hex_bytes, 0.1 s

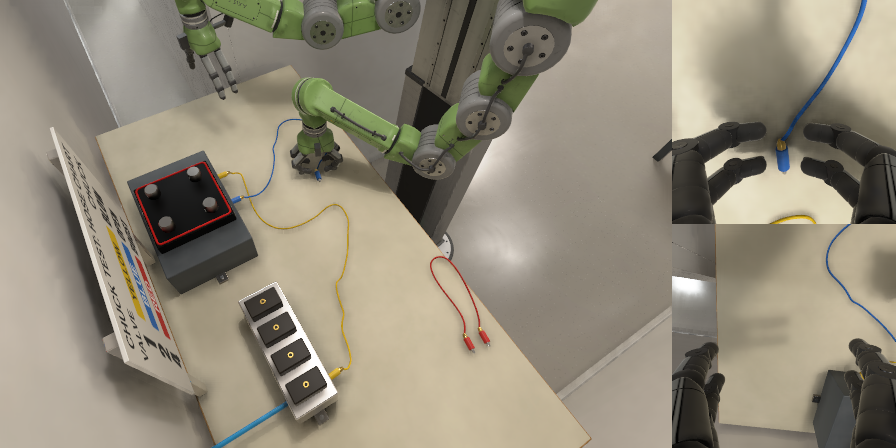R -311 709 861, 0 100 0, 65 0 -76, 126, tips 18 -74 147, 18 74 147, -18 74 147, -18 -74 147. L -40 881 700, 1 100 0, 99 -1 17, 32, tips 18 24 131, 18 -24 131, -18 -24 130, -18 24 130. Base. Camera 895, 1 86 51, 100 -1 0

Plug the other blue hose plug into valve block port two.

8008008008008008000008008008008008008008008008008008008007FF802820800800800BF8800800800800800800800800800800800800800800800
